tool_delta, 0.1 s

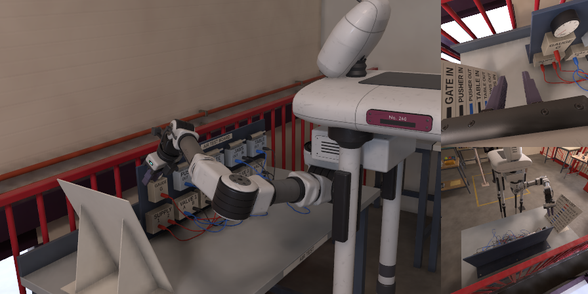R -240 543 1486, -51 77 40, 61 0 79, 28. Base. Camera 824, -1 29 96, 100 4 0

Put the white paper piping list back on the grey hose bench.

R518487477498500499517 B500500500
